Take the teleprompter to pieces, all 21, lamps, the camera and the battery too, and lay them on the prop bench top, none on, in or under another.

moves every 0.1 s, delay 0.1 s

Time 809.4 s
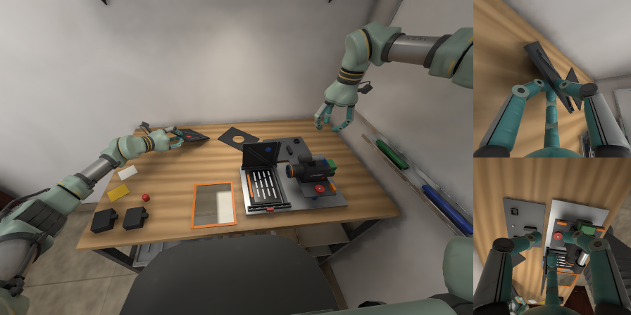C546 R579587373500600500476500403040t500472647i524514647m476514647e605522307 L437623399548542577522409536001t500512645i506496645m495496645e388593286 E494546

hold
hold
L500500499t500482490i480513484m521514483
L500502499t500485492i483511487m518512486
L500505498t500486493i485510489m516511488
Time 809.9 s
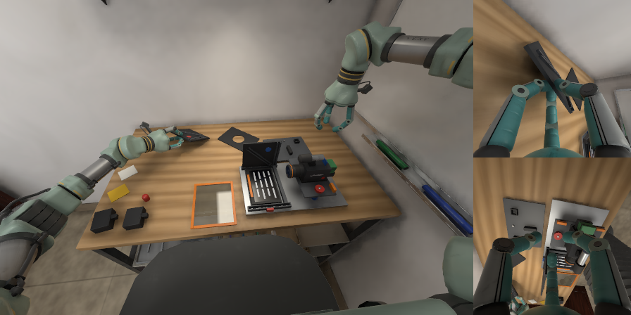C546 R579587373500600500476500403040t500472647i524514647m476514647e605522307 L436623399548542577522409536001t500512646i506496645m495496645e388593286 E494546

L499508496t500487493i486509490m515510489
L499509495t500488494i487508491m514509490
L499510495t500489494i488508492m513509491
L499509495
L500509496t500489495i489507493m512508492
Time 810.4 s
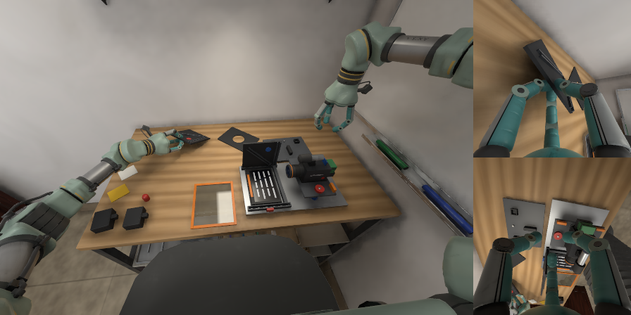C546 R579587373500600500476500403040t500472647i524514647m476514647e605522307 L436626399548542577522409535001t500512646i506496645m495496645e389595285 E494546

L500509496t500490495
L500509496
L499509496
L498509496
L498509496m511508492
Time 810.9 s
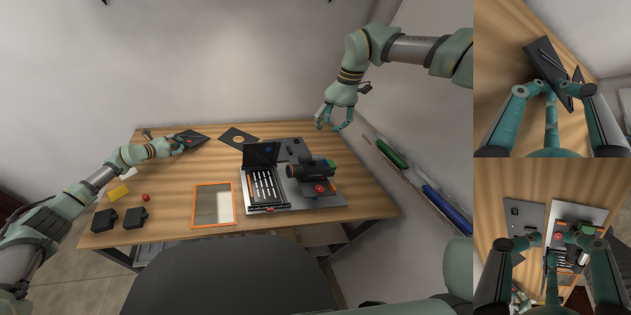C546 R579587373500600500476500403040t500472647i524514647m476514647e605522307 L436631397548542577522409535002t500512646i506495645m495495646e389597284 E494546

L498509496
L498507496
L499505497
hold
hold
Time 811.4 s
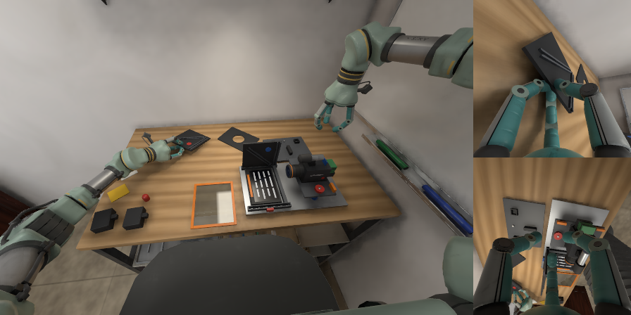C546 R579587373500600500476500403040t500472647i524514647m476514647e605522307 L435634397548542577522409535002t500512645i506495645m495495646e390599283 E494546

hold
L500498498499500500500
Li490508493
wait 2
Lt500504499i499500500m501500500
Li499500500m501500500
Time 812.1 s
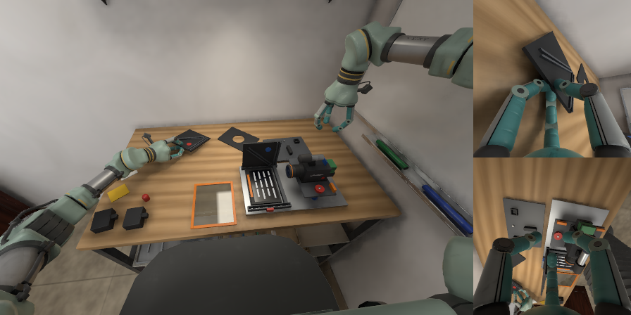C546 R579587373500600500476500403040t500472647i524514647m476514647e605522307 L435634397548542577522409536002t500512645i506494646m495495646e390599283 E494546

Lt500510504i499500500m501500500
Lt500510503i499501499m501501499
Lt500510503
Lt500510502
Lt500510502
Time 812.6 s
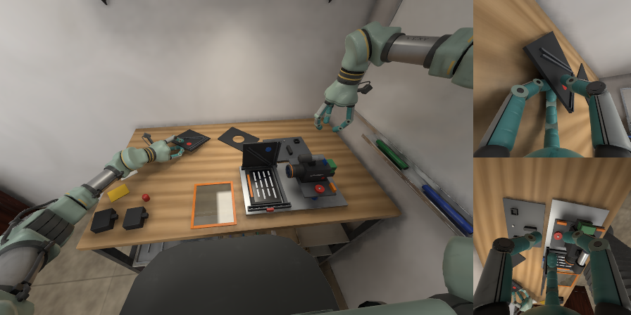C546 R579587373500600500476500403040t500472647i524514647m476514647e605522307 L435634396548542577522409536013t500526648i507494646m494494647e390599283 E494546

Lt500510502
Lt500511501
Lt500511501
Lt500511501
Lt500511500
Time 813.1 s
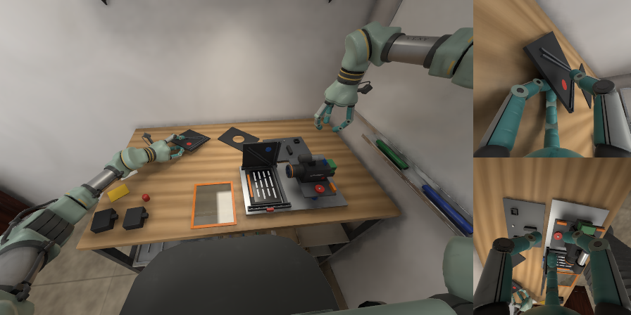C546 R579587373500600500476500403040t500472647i524514647m476514647e605522307 L435634397548542577522409536024t500543651i507494646m494494646e390599283 E494546

Lt500511500
Lt500511499
Lt500511499
Lt500511498
L501498499t500511498
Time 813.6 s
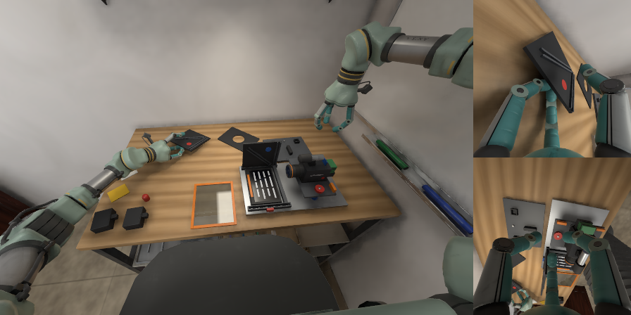C546 R579587373500600500476500403040t500472647i524514647m476514647e605522307 L435634397548542577522409536036t500560650i507494646m494494646e390599283 E494546

Lt500511498
Lt500509498
Lt500507498
L501498498t500506499
hold
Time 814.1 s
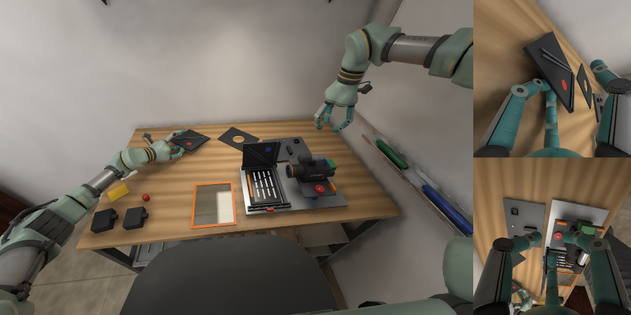C546 R579587373500600500476500403040t500472647i524514647m476514647e605522307 L435634397548542577522409536046t500575647i507494646m494494646e390599283 E494546

Lt500503499
Lt500504499
Lt500504499
L501498499498500501500
L501498499495500504500
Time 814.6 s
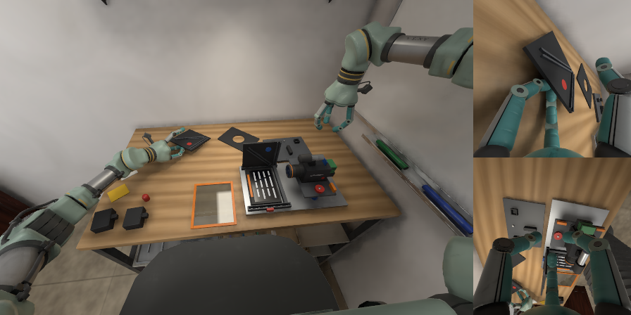C546 R579587373500600500476500403040t500472647i524514647m476514647e605522307 L435634397548542577522409536050t500582646i507494646m494494646e390599283 E494546

L501498500490500506500
L501498500487500509500
L501497501485500510500
L501497500483500511500
L501497500483500511500
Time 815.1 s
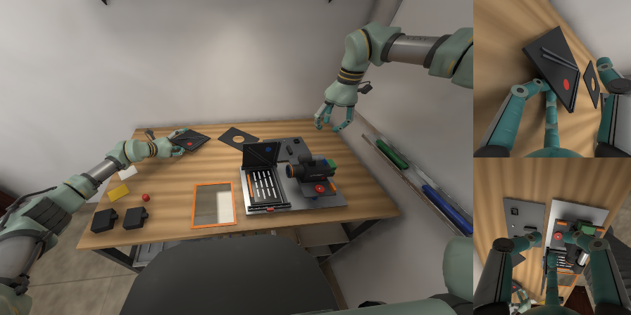C546 R579587373500600500476500403040t500472647i524514647m476514647e605522307 L436635397544557570530418548051t500582646i507494646m493494646e390592288 E494546

L501497500482500511500
L502498501483500511500
L501498501483500511500
L501498500484500510500
L499497497486500509500
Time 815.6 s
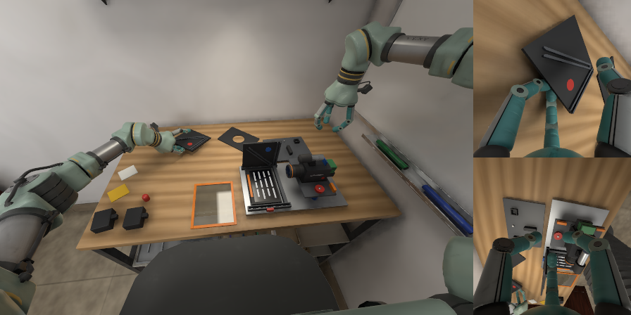C546 R579587373500600500476500403040t500472647i524514647m476514647e605522307 L436636397534577554541436565051t500582646i507494646m493495646e394582297 E494546

L497497493488499508500
L495497490490499506500
L494497489492500505500
L494498490494500504500
L495498492495500503500
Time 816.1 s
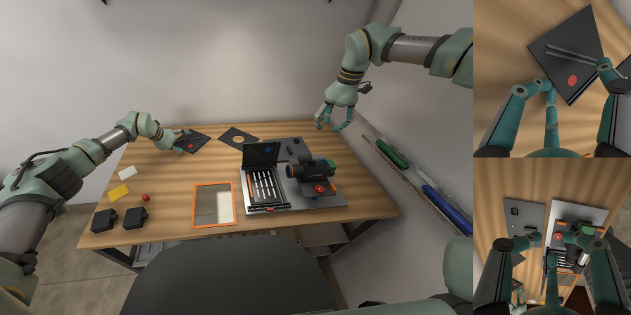C546 R579587373500600500476500403040t500472647i524514647m476514647e605522307 L434635394526587542546451574050t500582646i507495646m493495646e398575302 E494546

L497499493497500502500
hold
L499499497
hold
hold
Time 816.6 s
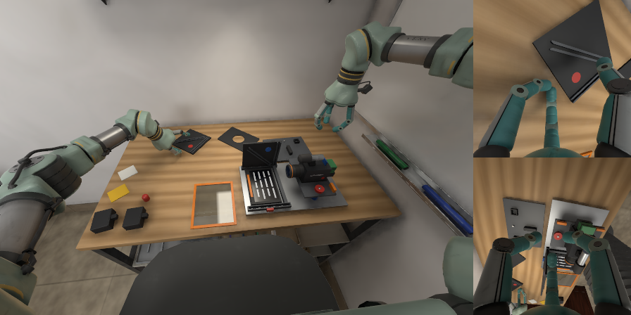C546 R579587373500600500476500403040t500472647i524514647m476514647e605522307 L433635393524589539547454576050t500582646i507495646m493495646e398573303 E494546

hold
L499496497t500488501i513494501m488494500
L498493495t500476501m487494500
L495487491t500477500
L494480488t500481499
L494474484t500485500
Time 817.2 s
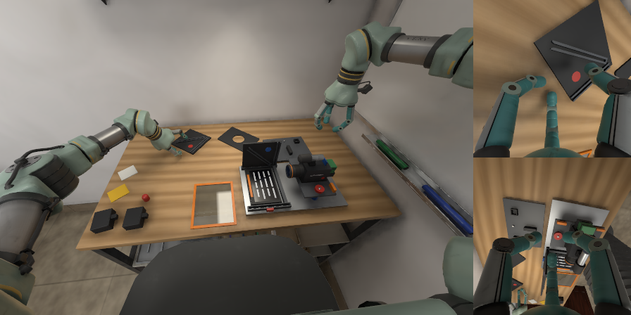C546 R579587373500600500476500403040t500472647i524514647m476514647e605522307 L432634392524589539547454576052t500561647i518489647m483490646e397573302 E494546

L496469481499499500500t500487500
L503466480497497500500t500488500
L512462480495495500500t500488500
L524460480493493500500t500488500
L536459480491491501500t500488500
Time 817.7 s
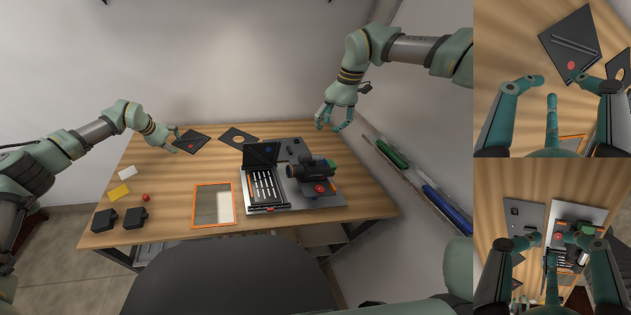C546 R579587373500600500476500403040t500472647i524514647m476514647e605522307 L432623386523590538545456578041t500539647i520489647m481489646e390566299 E494546

L544459479489490501500t500488500
L548458479488489501500t500498499i495502498m504502499
L549458478488488501500t500497500i500500499m499500500
L551458478488487501500t500497499i498501499m502501499
L553458477488487501500t500492498i494504497m506504497
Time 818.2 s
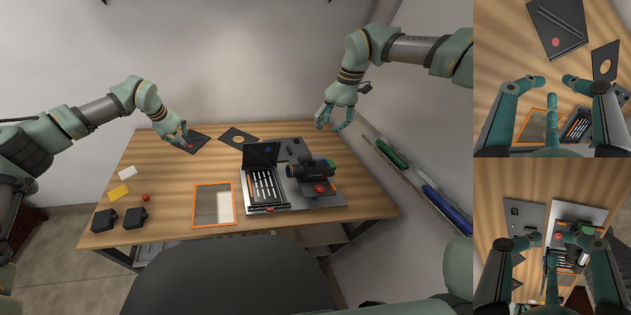C546 R579587373500600500476500403040t500472647i524514647m476514647e605522307 L448608378518594528534467588030t500527646i518490646m482490646e396555304 E494546

L554458477488488501500t500499500i500500501m501500500
L557462477488488500500t500497499i496502499m503502499
L559466479489488500500t500501501i505497502m495497502
L562473481490488500500t500501501
L564480485491488499500
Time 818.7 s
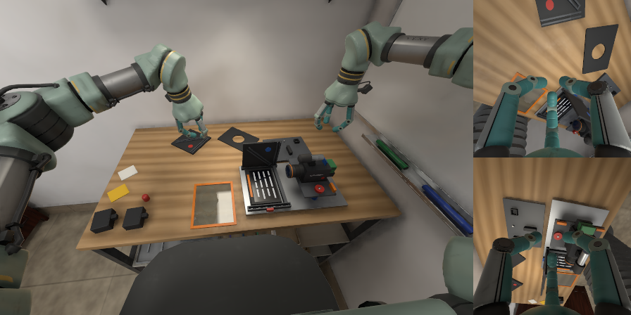C546 R579587373500600500476500403040t500472647i524514647m476514647e604522307 L469593370514598516519482597022t500522645i516491645m484491645e411543311 E494546

L566486489492488499500
L566491491493488498500
L565494492493488499500
L563496492494488498500
L559498492495489499500
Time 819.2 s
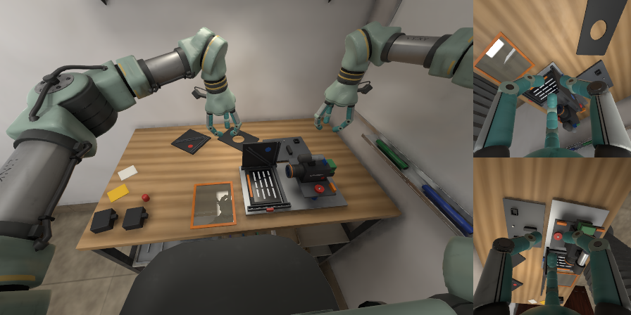C546 R579587373500600500476500403040t500472647i524514647m476514647e604522307 L494587365513599507502493600030t500523647i520488647m480489646e432538316 E494546

L554500494496491498500
L544505495497493499500
L535511496498495499500
L525516498
L519517500
